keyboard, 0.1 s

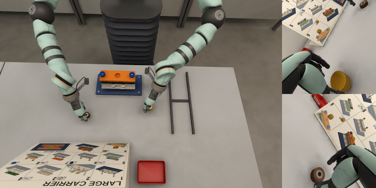R -246 758 215, 0 100 0, 33 0 -94, 30, tips 13 10 105, 12 69 105, 5 37 62. L 57 743 260, 0 100 0, 44 0 90, 40, tips 13 -3 104, 12 -76 105, 5 -36 62. Base. Camera 792, 2 92 39, 100 -3 0

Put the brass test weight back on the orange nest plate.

R> f3 x1 thumb -1 2 0 index 0 -2 0 L> f3 x1 index 0 2 0
